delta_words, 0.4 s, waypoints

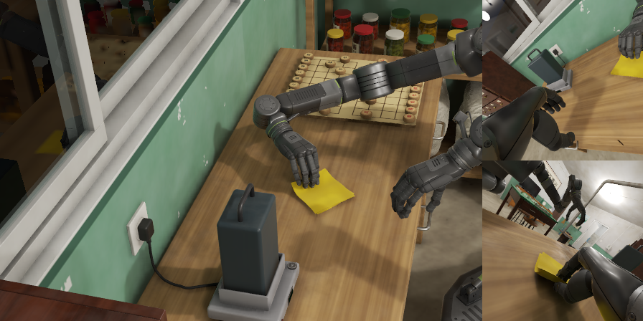R 107 1130 1515, 26 86 -43, 45 -50 -74, 1, tips 16 32 124, 21 47 125, 5 49 126, -13 47 122, -27 49 109. L 297 1001 1233, -18 98 -2, 98 18 12, 53, tips 15 -12 124, 21 -81 125, 4 -80 125, -12 -81 122, -28 -82 109. Camera 1153, -4 57 82, 100 7 0

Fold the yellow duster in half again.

R left 1 tipaway 0 open 21t499486501i501529502m499525501r499529502l498531502 L right 0 close 1t500500500i499501501m501501500l500501501
